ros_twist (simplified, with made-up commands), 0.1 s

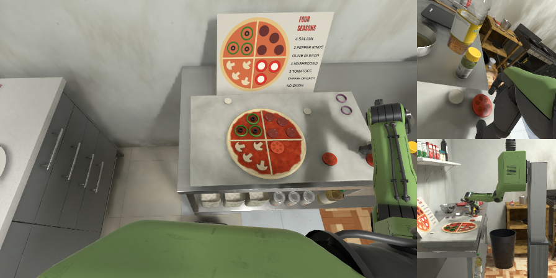R 421 -543 978, 0 0 -100, -39 -92 0, 37, tips 15 11 113, 15 82 114, 6 44 74, -10 40 66. Camera 114 4 1623, 47 3 -88, 7 -100 0

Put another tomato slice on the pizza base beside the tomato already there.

twist: {linear: {x: -0.009, y: -0.017, z: -0.039}, angular: {x: 0.01, y: 0.01, z: 0.05}}
gripper: {position: 0.037}
thumb: {thumb_x: 0.000, thumb_y: 0.000, thumb_z: 0.000}
index: {index_x: 0.000, index_y: 0.000, index_z: 0.000}
middle: {middle_x: 0.000, middle_y: 0.000, middle_z: 0.000}
ring: {ring_x: 0.000, ring_y: 0.000, ring_z: 0.000}
